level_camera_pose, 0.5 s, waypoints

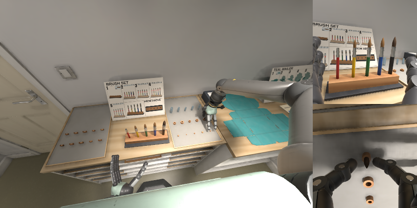R 375 669 460, 0 100 0, 15 0 -99, 23, tips 0 -21 144, 23 103 129, 0 20 146, -23 101 130. L -125 541 122, 19 -31 93, 98 0 -20, 126, tips 0 76 145, 23 -74 147, 0 -74 147, -23 -74 147. Base. Head -8 48. Camera 705, 0 74 67, 100 0 0
R594667365500600500515500401023t500500500i500500500m500500500r500500500 L469635280519469593598500480126t500500500i500500500m500500500r500500500 B500500500 E500500

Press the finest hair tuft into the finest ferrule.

R594667365500600500515500401022t500501500m500499500r500502498 Li500499500
